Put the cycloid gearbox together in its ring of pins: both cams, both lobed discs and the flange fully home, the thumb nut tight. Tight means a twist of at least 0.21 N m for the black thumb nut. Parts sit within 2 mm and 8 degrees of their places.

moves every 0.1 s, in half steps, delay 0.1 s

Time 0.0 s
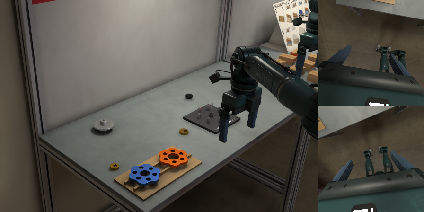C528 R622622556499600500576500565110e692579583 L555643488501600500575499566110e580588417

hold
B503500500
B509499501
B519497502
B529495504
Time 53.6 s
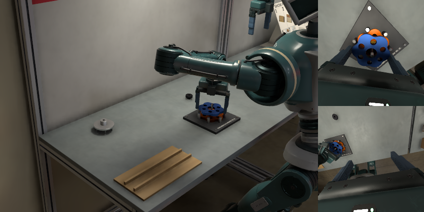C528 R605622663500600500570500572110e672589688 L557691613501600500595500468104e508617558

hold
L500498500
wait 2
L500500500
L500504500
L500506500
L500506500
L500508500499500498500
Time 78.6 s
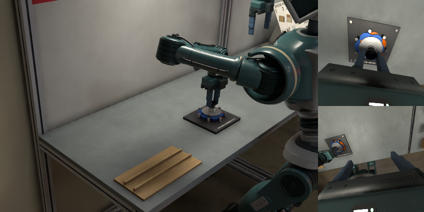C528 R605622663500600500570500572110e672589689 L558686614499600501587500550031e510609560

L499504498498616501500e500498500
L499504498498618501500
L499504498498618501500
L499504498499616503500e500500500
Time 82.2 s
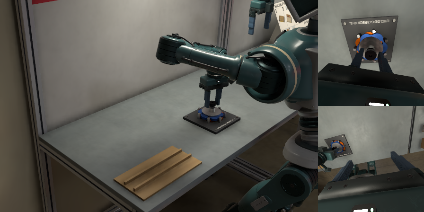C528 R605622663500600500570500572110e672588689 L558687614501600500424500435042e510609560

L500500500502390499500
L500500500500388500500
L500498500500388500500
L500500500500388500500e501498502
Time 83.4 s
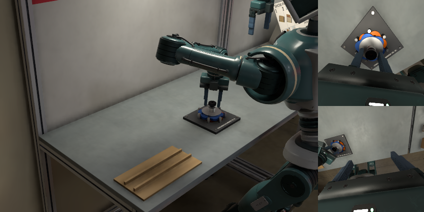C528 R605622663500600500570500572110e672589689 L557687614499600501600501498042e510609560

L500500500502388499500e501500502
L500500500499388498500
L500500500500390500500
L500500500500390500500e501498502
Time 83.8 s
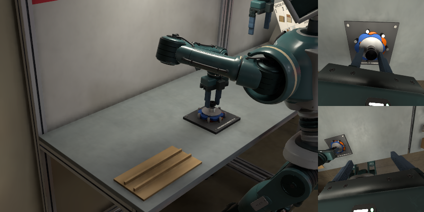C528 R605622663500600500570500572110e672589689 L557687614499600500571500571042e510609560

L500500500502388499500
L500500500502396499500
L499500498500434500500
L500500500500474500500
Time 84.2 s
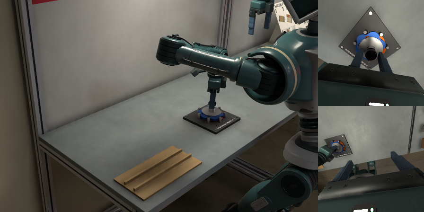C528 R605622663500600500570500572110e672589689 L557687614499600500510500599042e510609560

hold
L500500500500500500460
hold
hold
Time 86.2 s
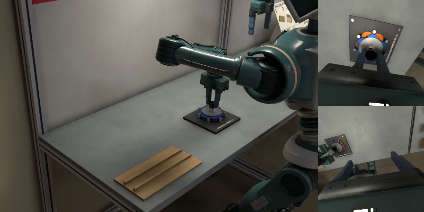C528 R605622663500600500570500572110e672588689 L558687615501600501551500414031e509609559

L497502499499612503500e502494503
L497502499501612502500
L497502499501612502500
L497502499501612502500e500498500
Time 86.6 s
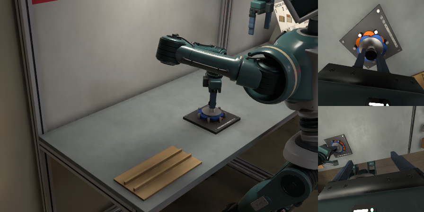C528 R605622663500600500570500572110e672589689 L558687614501600500473500404031e510609560

L497502499501610502500
L497502499501610502500
L497502499501612502500e500498500
L498502501501612502500
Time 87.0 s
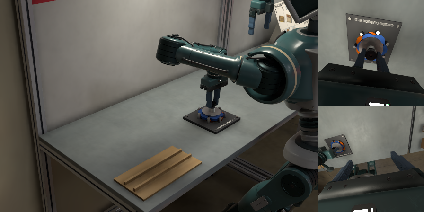C528 R605622663500600500570500572110e672589689 L558687614501600500412501452031e510609560

L498502501501612502500
L498502501500610500500e501498502
L498502501500610500500
L500502500501604502500
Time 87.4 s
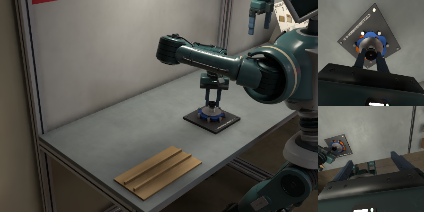C528 R605622663500600500570500572110e672589689 L558687614501600499405501530030e510609560

L500502500501568502500
hold
L500500500500504500500
hold
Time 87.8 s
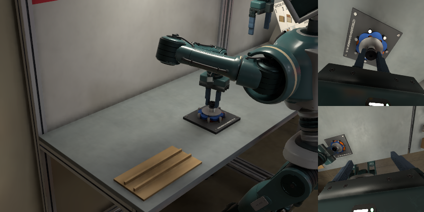C528 R605622663500600500570500572110e672589689 L557687614500600500418501557030e510609560

hold
L500500500500500500511
hold
hold
hold
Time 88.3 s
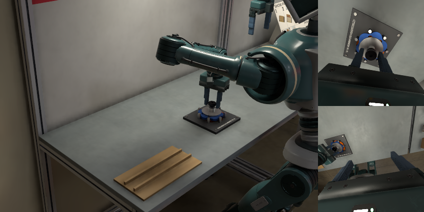C528 R605622663500600500570500572110e672589689 L557687614500600500418501557041e510609560

L500500500500492500500
L500500500500456500500e500496500
L500500500500414500500
L500500500500394500500e500498500
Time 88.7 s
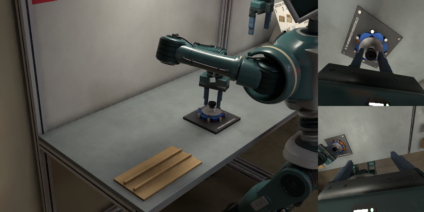C528 R605622663500600500570500572110e672588689 L557687614500600500404501529041e510609560

L500500500500390500500
L500500500500388500500e499500498
L500500500500388500500
L500500500500388500500e499498498
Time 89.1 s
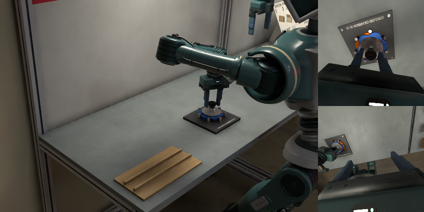C528 R605622663500600500570500572110e672589689 L557687614501600500413500452041e510609560

L500500500502388499500
L500500500502390499500e503496501
L501502502500390500500
L501500502500390500500
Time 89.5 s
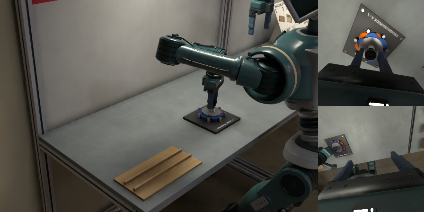C528 R605622663500600500570500572110e672589689 L557687614501600501474501403041e510609560

L500500500500388500500
L499500498500388500500e500498500
L500500500500388500500
L500500500502388499500
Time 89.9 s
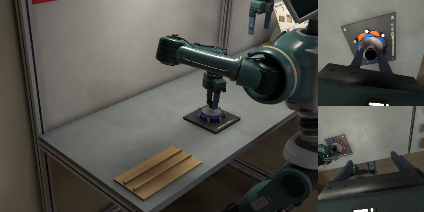C528 R605622663500600500570500572110e672589689 L557687614500600501552501415041e510609560

L500500500502390499500e499500498
L500500500500390500500
L500500500500388500500e503494505
L500500500502388499500
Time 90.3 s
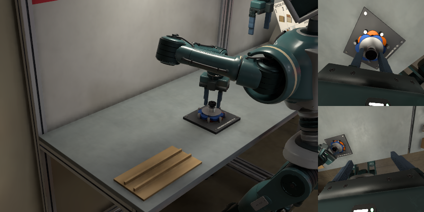C528 R605622663500600500570500572110e672589689 L557687614499600501598501478041e510609560

L500500500501390497500
L500500500501390497500
L500500500500388500500e498500501
L500500500500388500500
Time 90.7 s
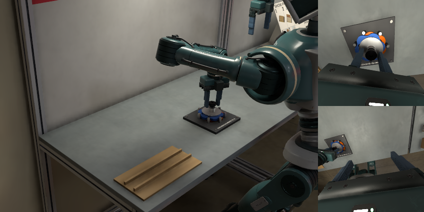C528 R605622663500600500570500572110e672588689 L557687614499600501583500555041e510610560

L500500500500388500500e502496503
L499502498500388500500
L500500500502396499500
L500500500502434499500
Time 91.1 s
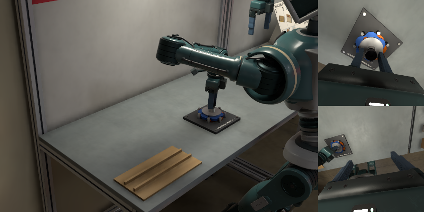C528 R605622663500600500570500572110e672589689 L557687614499600500519500598041e510610560

hold
L500500500500496500500
L500500500500500500460
hold
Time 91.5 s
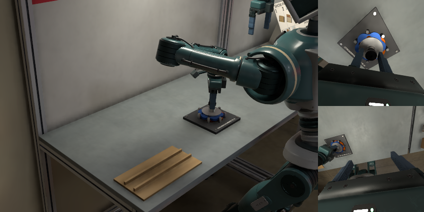C528 R605622663500600500570500572110e672589689 L557687614499600500508500600037e510610560

hold
hold
L500500500500508500500
L500500500498544501500e502492503
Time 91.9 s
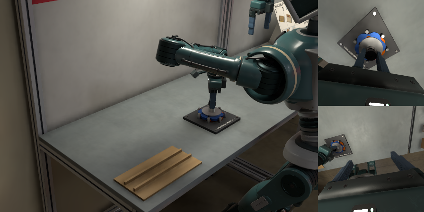C528 R605622663500600500570500572110e672589689 L557687615500600500510500599031e510610560

L500500500498586501500
L500500500498606501500
L499500498498610501500e500498500
L499500498498612501500
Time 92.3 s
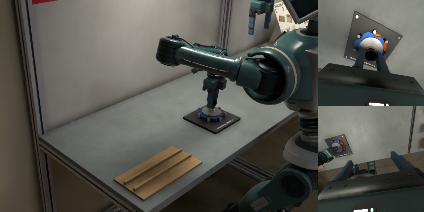C528 R605622663500600500570500572110e672589689 L557687615500600501578500563030e510610560

L499500498498612501500
L499500498499612503500e501496502
L499500498499612503500
L499500498499612503500
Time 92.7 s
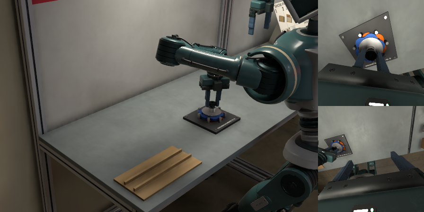C528 R605622663500600500570500572110e672588689 L558687615500600501600500497031e509609560

L499500498499610503500e500498500
L499500498499610503500
L499500498499612503500
L499500498499612503500e501494502
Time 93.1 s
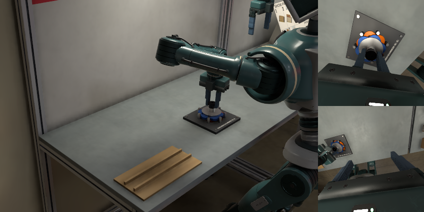C528 R605622663500600500570500572110e672588689 L558687615501600501567500426031e509610559

L497500499499612503500
L497500499500612504500
L497500499502610503500e500498500
L497500499501610502500
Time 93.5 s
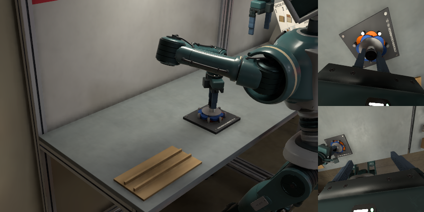C528 R605622663500600500570500572110e672588689 L558687614501600500493500400031e510609560

L497500499501612502500e504494502
L497500499501612502500
L497500499501612502500
L497500499501610502500e501498502
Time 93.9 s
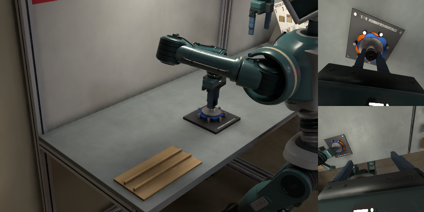C528 R605622663500600500570500572110e672589688 L558687614501600500423501436030e510609560

L498500501501610502500
L498500501501612502500
L498500501500612500500e501498502
L498500501499612503500
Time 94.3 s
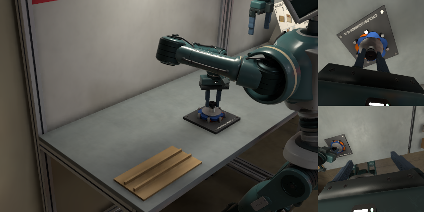C528 R605622663500600500570500572110e672589689 L558687614501600500401501511030e510609560

L498500501499604503500
L500500500500566500500
L500500500500526500500
hold
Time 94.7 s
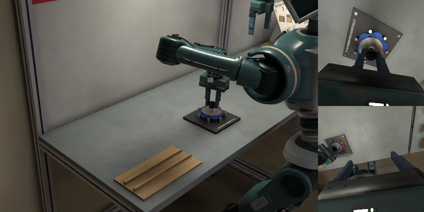C528 R605622663500600500570500572110e672589689 L557687614500600499418501557030e510609560

hold
L500500500500500500511
hold
hold
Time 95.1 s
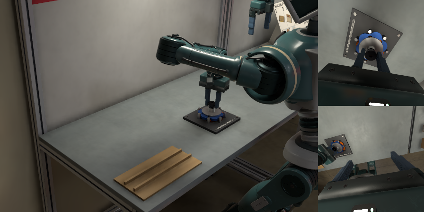C528 R605622663500600500570500572110e672589689 L557687614500600499418501557041e510609560

hold
L500500500500492500500
L500500500500454500500e500496500
L500500500500414500500
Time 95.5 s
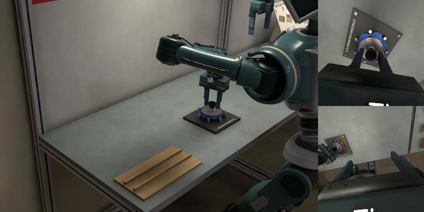C528 R605622663500600500570500572110e672589689 L557687614500600499411501546041e510609560

L500500500500394500500
L500500500500390500500e499500498
L500500500502388499500
L500500500502388499500e503496501
